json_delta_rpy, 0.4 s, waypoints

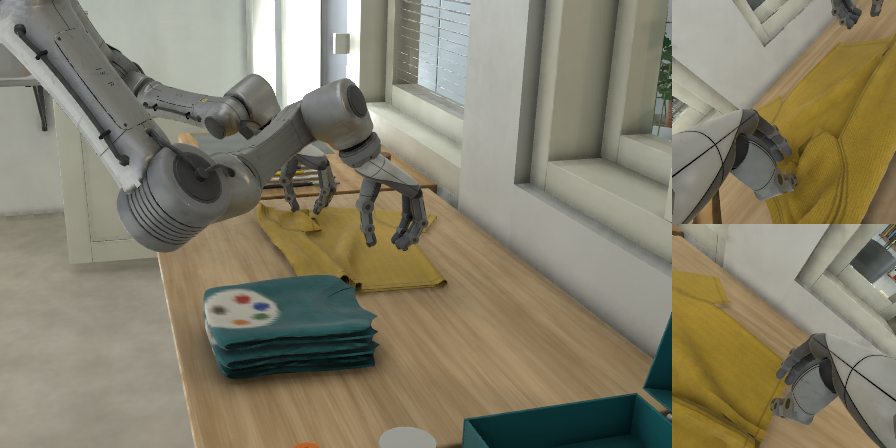R 629 -157 80, -10 0 -99, 99 0 -10, 29, tips 15 29 134, 25 73 135, 7 73 135, -11 74 132. L 580 170 36, 0 1 -100, -94 34 0, 26, tips 15 -30 134, 25 -72 136, 6 -72 135, -11 -72 131. Base. Camera 210 -1319 532, 26 91 -33, 96 -27 1

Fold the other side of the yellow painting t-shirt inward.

{"right": {"position": {"x": -0.1, "y": 0.0, "z": 0.2}, "grip": 0.28, "thumb": {"thumb_x": 0.3, "thumb_y": -0.3, "thumb_z": 0.1}, "index": {"index_x": 0.0, "index_y": 0.2, "index_z": 0.0}, "middle": {"middle_x": -0.1, "middle_y": 0.3, "middle_z": 0.2}, "ring": {"ring_x": 0.0, "ring_y": 0.1, "ring_z": 0.0}}, "left": {"position": {"x": 0.6, "y": -1.8, "z": -12.4}, "rotation": {"roll": 0.0, "pitch": -0.1, "yaw": 0.0}, "thumb": {"thumb_x": -0.2, "thumb_y": 0.3, "thumb_z": 0.0}, "index": {"index_x": 0.0, "index_y": 0.3, "index_z": 0.1}, "middle": {"middle_x": 0.0, "middle_y": -0.4, "middle_z": 0.0}, "ring": {"ring_x": 0.0, "ring_y": -0.3, "ring_z": 0.0}}}
